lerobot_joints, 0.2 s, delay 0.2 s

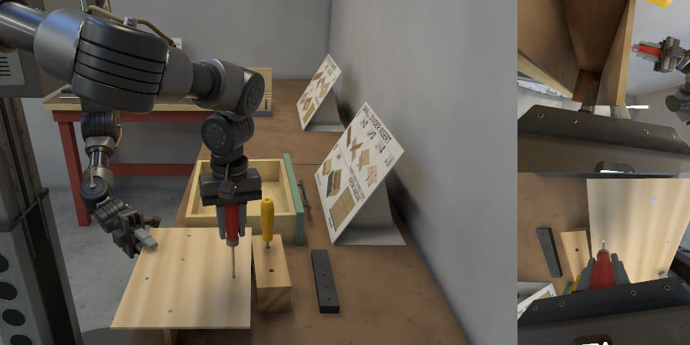R joints 80 37 -102 98 -73 -11 46, 496 -270 1005, 1 0 -100, -97 -25 -1, 27. L joints 0 -2 -79 62 35 22 -75, 303 -171 887, 68 -74 0, 0 0 100, 22. Torso joints 939. Base. Camera 560 -995 1469, -1 91 -42, 100 2 0
{"right_j1.pos": 79.9, "right_j2.pos": 36.8, "right_j3.pos": -102.5, "right_j4.pos": 98.3, "right_j5.pos": -72.8, "right_j6.pos": -10.9, "right_j7.pos": 46.5, "right_grip.pos": 24, "left_j1.pos": -0.2, "left_j2.pos": -1.5, "left_j3.pos": -79.5, "left_j4.pos": 62.1, "left_j5.pos": 35.1, "left_j6.pos": 22.4, "left_j7.pos": -75.5, "left_grip.pos": 20, "t1.pos": 939.1, "forward.pos": 0.0, "left.pos": 0.0, "turn_left.pos": 0.0}

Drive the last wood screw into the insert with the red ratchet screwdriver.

{"right_j1.pos": 78.6, "right_j2.pos": 36.6, "right_j3.pos": -102.1, "right_j4.pos": 96.6, "right_j5.pos": -72.2, "right_j6.pos": -11.0, "right_j7.pos": 59.2, "right_grip.pos": 0, "left_j1.pos": 0.0, "left_j2.pos": -1.6, "left_j3.pos": -79.4, "left_j4.pos": 62.1, "left_j5.pos": 35.0, "left_j6.pos": 22.2, "left_j7.pos": -75.4, "left_grip.pos": 20, "t1.pos": 938.3, "forward.pos": -0.2, "left.pos": 0.0, "turn_left.pos": 0.0}
